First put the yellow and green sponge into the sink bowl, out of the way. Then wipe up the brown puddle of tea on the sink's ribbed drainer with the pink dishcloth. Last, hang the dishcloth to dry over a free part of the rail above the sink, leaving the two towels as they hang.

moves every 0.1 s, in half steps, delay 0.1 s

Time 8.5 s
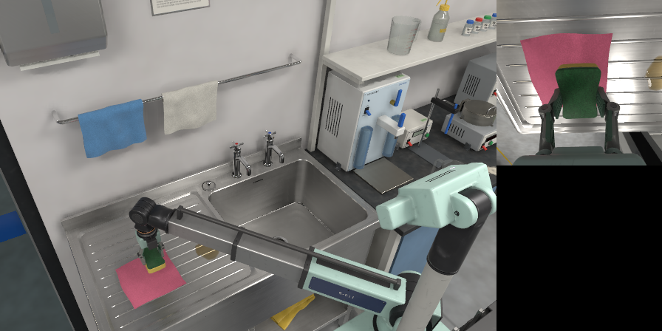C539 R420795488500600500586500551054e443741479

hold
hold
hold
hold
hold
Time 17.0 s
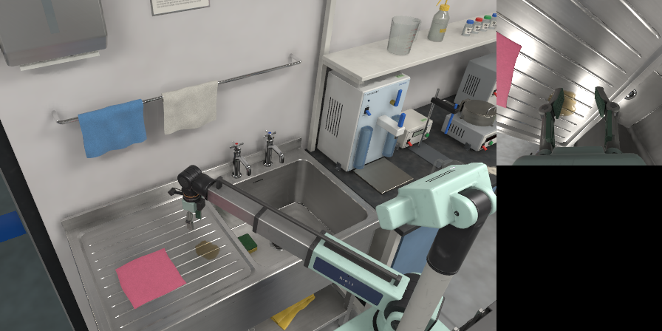C539 R450798533500600500540500592054e473744520

R391510419499470502500
R394518421499476502500
R398528423499484502500
R413530433500490500500
R433528450
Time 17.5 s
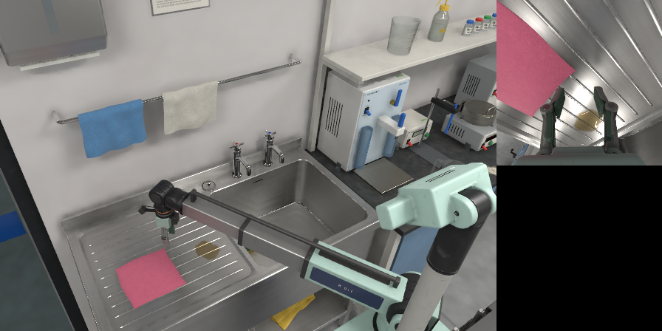C539 R427802516500600500522500598051e451746505

R458520467
hold
hold
hold
hold
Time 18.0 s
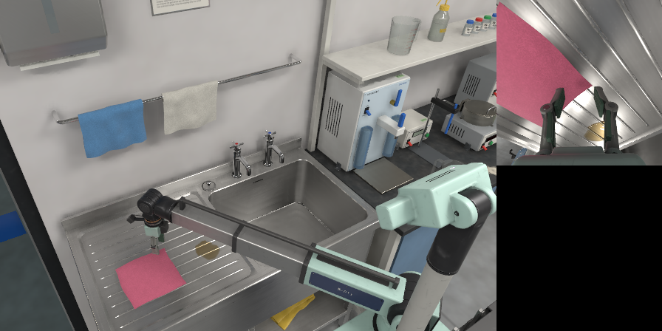C539 R420805510500600500520500598051e442750499

R501510498500502500500
R502522496500506500500
R505538496500508500500
R505546496500508500500
R504542497
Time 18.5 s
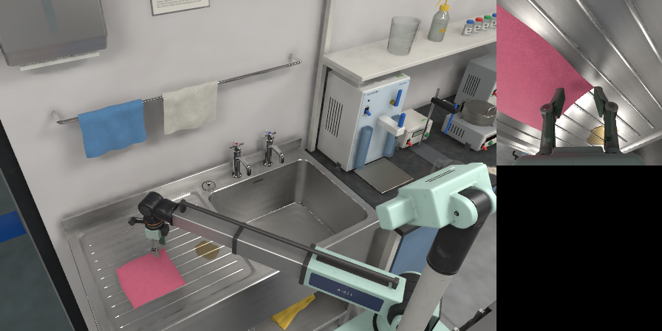C539 R420810510500600500524500597051e443753499

R501534498
hold
R500508500
R500506500500502500497
R500506500500500500509
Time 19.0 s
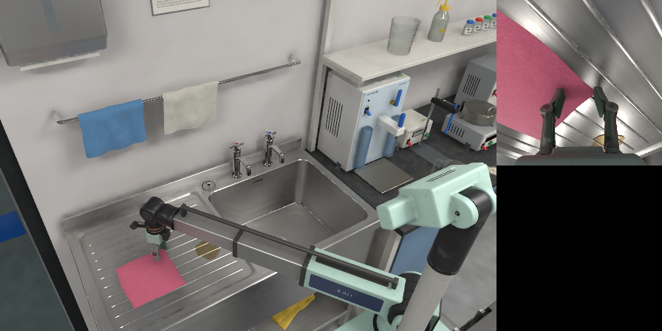C539 R421814509500600500525500597051e443758499

R500506500500500500500
hold
hold
hold
R501506503500500500490
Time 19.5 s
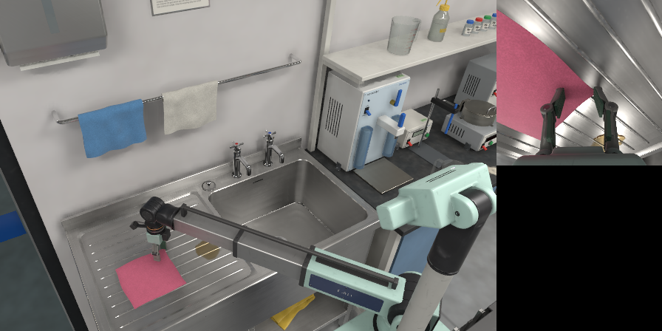C539 R421814509500600500525500597050e443758499

R500504504500500500490
R502504505500500500490
R500504504501500498490
R502504505501500498490
R501504507500500500490
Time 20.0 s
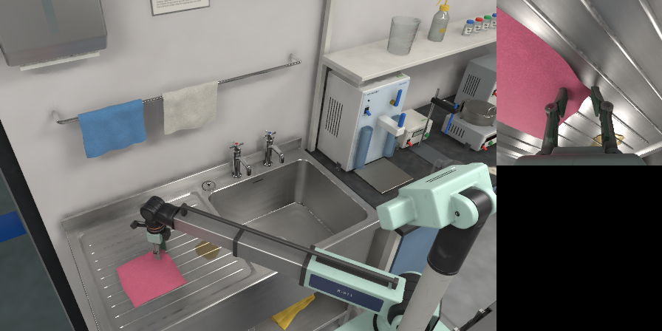C539 R421814510500600500526500597037e444758499

R501506507500500500490
R502506505500500500490
R500506504500500500490
R500506504500500500490
R500506504500500500494
